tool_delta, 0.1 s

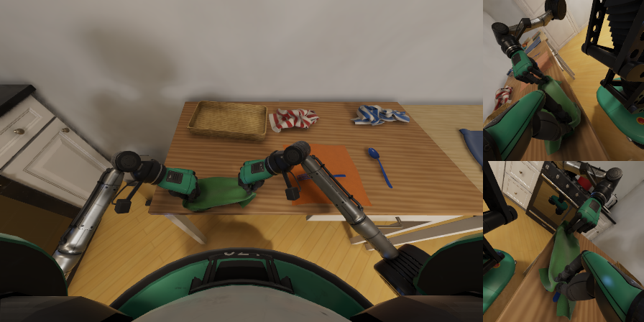R 27 507 241, -4 100 1, -100 -4 4, 0, tips 15 38 125, 24 48 125, 6 49 126, -10 42 57, -22 41 52. L -167 506 208, 2 100 1, -100 2 0, 0, tips 15 -37 126, 23 -47 125, 7 -48 126, -10 -43 56, -22 -42 51. Base. Head 0 52. Camera 1376, 0 82 58, 100 0 0

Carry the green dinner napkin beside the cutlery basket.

R493501488501500500500t502513496i498496498m500495497r500500500l500500500 L491500485t502477492i498508497m498509495r500500500l501500501 B500500500 E500500
